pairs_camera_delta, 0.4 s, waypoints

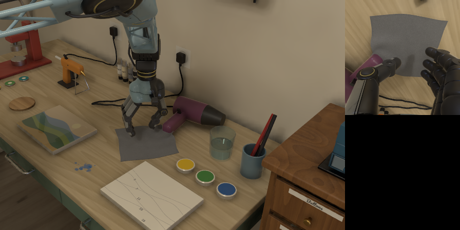R -84 29 1286, -2 85 53, -97 13 -23, 49, tips 0 -15 176, 30 58 178, 0 58 178, -30 58 178. Camera 1534, 2 -84 -53

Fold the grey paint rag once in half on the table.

position x=+10 y=+38 z=+27 rotation rx=-0.1 ry=+2.1 rz=+1.3 grip=+1 thumb thumb_x=+0 thumb_y=+0 thumb_z=+0 index index_x=+0 index_y=+0 index_z=+0 middle middle_x=+0 middle_y=+0 middle_z=+0 ring ring_x=+0 ring_y=+1 ring_z=+0
